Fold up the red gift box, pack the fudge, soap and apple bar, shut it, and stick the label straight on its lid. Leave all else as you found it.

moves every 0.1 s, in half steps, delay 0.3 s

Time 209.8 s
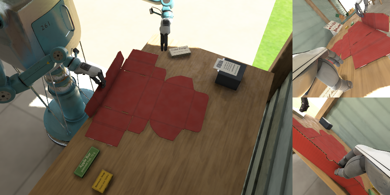C555 R447711418532594488588466467000t515537625i521552626m504553626e348692398 L523713487499597476504524597060t515490624i521416625m504415625e464663549

Lt504498501i500497500
Rt501512496i500492497 Lt530482499i501484498m500489502
Lt551458486i503460488m499464498
Lt550436468i504454480m500450490
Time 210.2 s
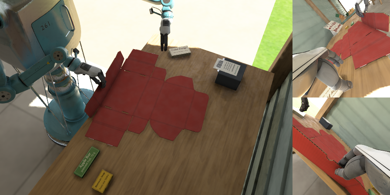C555 R447711418532594488588466467000t515539624i521552625m504553624e348692398 L523713487499597476504524597060t515490624i521415625m504415625e464663549

Lt521428455i504462477m500451482
Lt490441460i503479483m500470483
Lt486468477i502489490
Lt487485490i501494494m500490491
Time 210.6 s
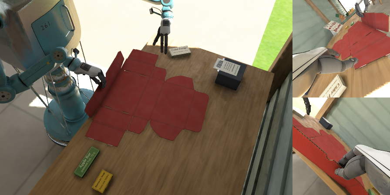C555 R447711418532594488588466467000t515539624i522552626m504553624e348692398 L523713487499597476504524597055t572443606i524373612m504374622e464663549

Lt494495497
Lt503504499
Lt504504501
Lt503505500
